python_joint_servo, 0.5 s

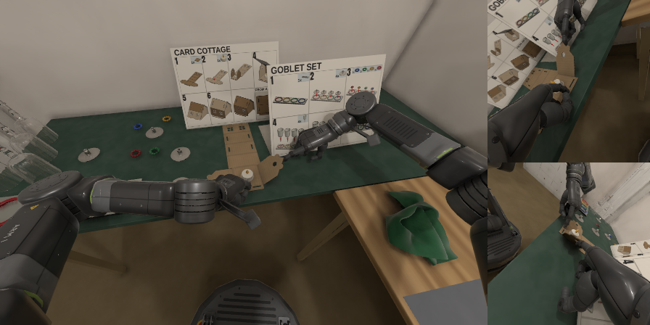R joints 87 40 -77 69 122 -80 -79, 553 -178 26, -2 12 -99, -22 97 12, 59, tips 16 18 107, 26 139 101, 6 44 75, -10 40 66, -21 39 59. L joints 75 35 -80 135 36 -89 71, 394 43 10, 1 -1 -100, -93 38 -1, 0, tips 33 -78 94, 29 -110 121, 5 -40 64, -9 -37 59, -22 -38 55. Torso joints 177. Base. Head 3 40. Camera 163 4 473, 64 4 -77, 5 -100 -1
right.servo_j([1.511, 0.702, -1.345, 1.199, 2.129, -1.396, -1.387])
right.gripper.move(0.059)
right.move_thumb(0.016, 0.018, 0.107)
right.move_index(0.026, 0.139, 0.101)
right.move_middle(0.006, 0.044, 0.075)
right.move_ring(-0.010, 0.040, 0.066)
right.move_little(-0.021, 0.039, 0.059)
left.servo_j([1.303, 0.618, -1.388, 2.365, 0.627, -1.558, 1.236])
left.gripper.move(0.000)
left.move_thumb(0.033, -0.078, 0.094)
left.move_index(0.029, -0.110, 0.121)
left.move_middle(0.005, -0.040, 0.064)
left.move_ring(-0.009, -0.037, 0.059)
left.move_little(-0.022, -0.038, 0.055)
torso.move(0.177)
base.move(0.000, 0.000, 0.000)
head.move(0.053, 0.699)

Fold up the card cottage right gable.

right.servo_j([1.599, 0.658, -1.371, 1.320, 2.053, -1.375, -1.187])
right.move_thumb(0.016, 0.017, 0.106)
right.move_ring(-0.010, 0.041, 0.066)
left.servo_j([1.303, 0.616, -1.391, 2.358, 0.638, -1.559, 1.231])
left.move_index(0.029, -0.106, 0.123)
left.move_ring(-0.010, -0.037, 0.059)
left.move_little(-0.022, -0.037, 0.054)
